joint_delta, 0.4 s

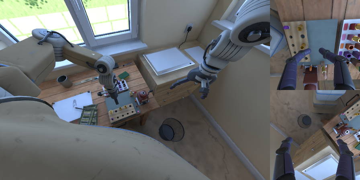R joints 108 11 -100 93 -83 17 81, 390 -123 298, 0 0 -100, 0 100 0, 126, tips 0 -74 146, 0 74 147. L joints 80 38 -111 115 -68 -19 27, 298 258 96, 1 0 -100, 73 68 0, 21, tips 0 19 146, 0 -19 146. Torso joints 570. Base. Camera 83 27 675, 50 20 -84, 37 -93 0

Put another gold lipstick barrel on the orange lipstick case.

R499500499500501499500500 L464428491526490451598501t500500500i500501500 B500500500
